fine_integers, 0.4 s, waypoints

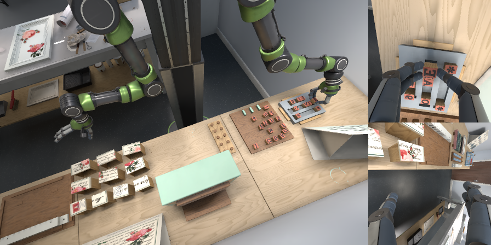R 217 -594 1083, 26 -72 -65, 22 -61 76, 126, tips 0 -75 146, 12 74 147, -12 74 147. L 153 760 915, -5 1 -100, 97 22 -5, 23, tips 0 21 145, 12 -19 147, -12 -20 146. Base. Camera 611 -22 1799, -46 -2 -89, 15 98 -10
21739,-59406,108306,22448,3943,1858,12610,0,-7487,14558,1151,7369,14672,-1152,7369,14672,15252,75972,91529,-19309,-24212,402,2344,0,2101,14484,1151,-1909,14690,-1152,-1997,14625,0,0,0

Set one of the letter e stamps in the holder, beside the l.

21745,-59378,108320,22464,3945,1856,12610,0,-7483,14560,1152,7360,14675,-1151,7360,14675,15373,75875,90492,-18992,-23771,1199,898,0,1330,14261,1152,-1151,14480,-1151,-1500,14471,0,4,0
